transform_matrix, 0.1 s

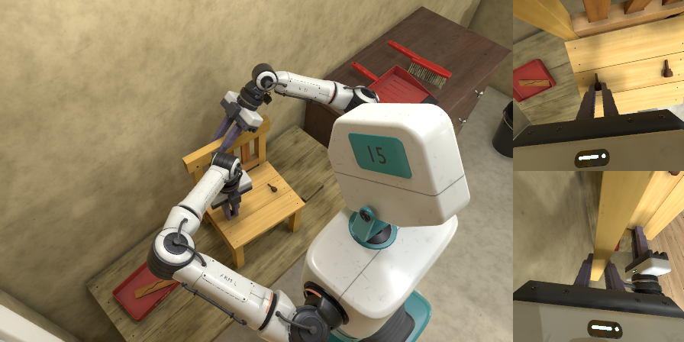R 574 10 356, 13 66 -74, -98 19 0, 26. L 454 75 202, 0 0 -100, -24 -97 0, 15. Base. Camera -40 453 1321, 40 -40 -82, -72 -70 -1
right matrix: -0.141 -0.981 0.132 0.574 -0.727 0.193 0.659 0.010 -0.672 -0.002 -0.740 0.356; gripper: 0.026
left matrix: 0.970 -0.243 0.004 0.454 -0.243 -0.970 -0.001 0.075 0.004 0.000 -1.000 0.202; gripper: 0.015
base: 0.000 0.000 0.000

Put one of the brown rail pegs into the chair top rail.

right matrix: -0.138 -0.981 0.135 0.575 -0.725 0.193 0.661 0.010 -0.675 -0.006 -0.738 0.356; gripper: 0.000
left matrix: 0.972 -0.234 0.029 0.464 -0.234 -0.972 -0.009 0.077 0.030 0.002 -1.000 0.234; gripper: 0.000
